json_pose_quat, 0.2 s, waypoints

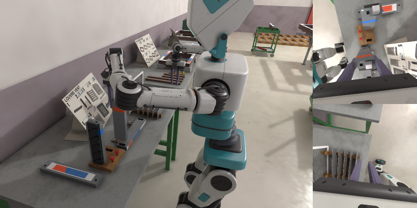R 341 -433 185, 0 0 -100, -100 -1 0, 26. L 489 141 262, 0 0 -100, 100 -1 0, 66. Base. Camera 47 966 772, 26 -84 -47, -95 -30 2
{"right": {"position": [0.341, -0.433, 0.185], "rotation": [0.000, 0.712, -0.703, 0.000], "gripper": 0.026}, "left": {"position": [0.489, 0.141, 0.262], "rotation": [0.000, 0.710, 0.705, -0.001], "gripper": 0.066}, "base": [0.000, 0.000, 0.000]}

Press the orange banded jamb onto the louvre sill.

{"right": {"position": [0.340, -0.433, 0.185]}, "left": {"position": [0.490, 0.142, 0.256], "gripper": 0.056}}
